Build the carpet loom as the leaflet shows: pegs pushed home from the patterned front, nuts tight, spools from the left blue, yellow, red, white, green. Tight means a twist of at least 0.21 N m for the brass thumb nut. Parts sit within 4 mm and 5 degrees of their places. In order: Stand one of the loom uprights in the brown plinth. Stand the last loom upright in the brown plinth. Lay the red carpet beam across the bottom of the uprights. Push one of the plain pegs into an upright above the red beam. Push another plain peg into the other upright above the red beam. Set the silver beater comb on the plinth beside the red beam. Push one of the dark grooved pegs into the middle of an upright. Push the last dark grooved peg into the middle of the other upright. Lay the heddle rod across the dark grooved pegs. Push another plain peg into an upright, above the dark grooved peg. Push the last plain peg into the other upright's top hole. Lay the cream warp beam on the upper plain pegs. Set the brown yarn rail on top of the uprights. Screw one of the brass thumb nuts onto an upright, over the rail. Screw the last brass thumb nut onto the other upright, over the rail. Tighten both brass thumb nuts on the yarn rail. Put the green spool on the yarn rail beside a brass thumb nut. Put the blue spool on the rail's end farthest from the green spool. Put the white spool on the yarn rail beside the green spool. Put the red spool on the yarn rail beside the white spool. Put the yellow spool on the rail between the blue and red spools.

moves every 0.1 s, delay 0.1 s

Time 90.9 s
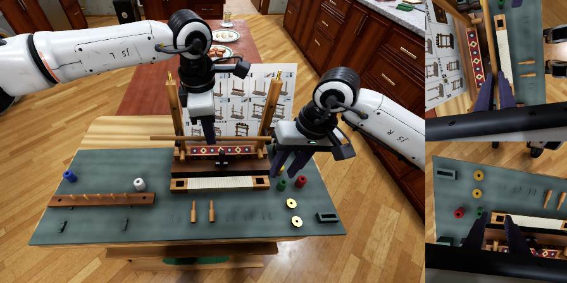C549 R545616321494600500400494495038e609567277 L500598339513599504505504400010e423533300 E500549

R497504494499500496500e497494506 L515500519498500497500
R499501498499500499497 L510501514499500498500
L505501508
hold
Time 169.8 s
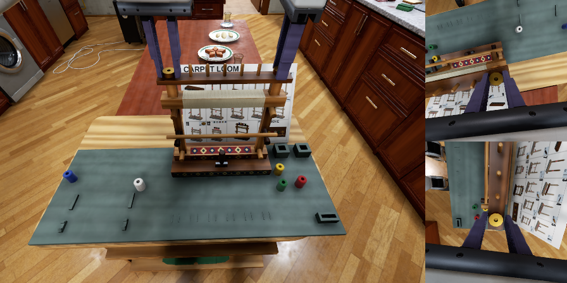C549 R539561358499600500506500600038e579508296 L474562356500600500400500503029e429515299 E500549

R512485496500498502500
R522495492500497504505
R531509490500496505500 L500500500
R534521489500495505500
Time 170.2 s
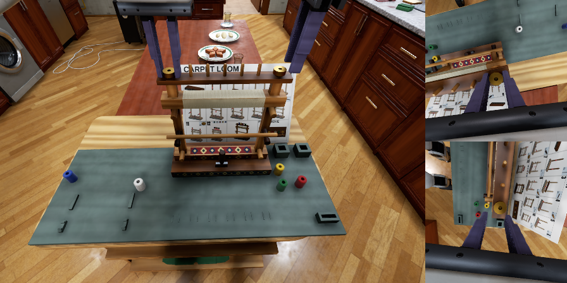C549 R545556356495600500502500600038e584506294 L474562356500600500400500503029e429515299 E500549

R532532487499495506500
R528538486499494506507
R521542486500494505500
R515545486500495505503
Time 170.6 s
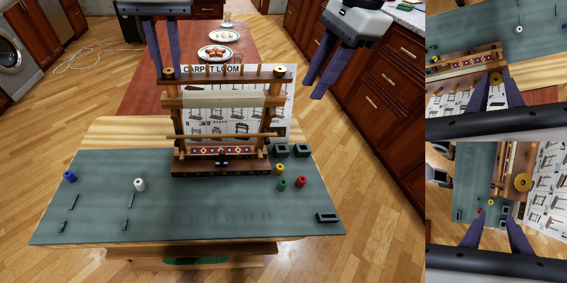C549 R559571350487599499494500600045e603514287 L474562356500600500400500503029e429515299 E500549

R510546485499495505500
R506547484499495505500e519519487
R502547483499495505500
R500547483499495504504
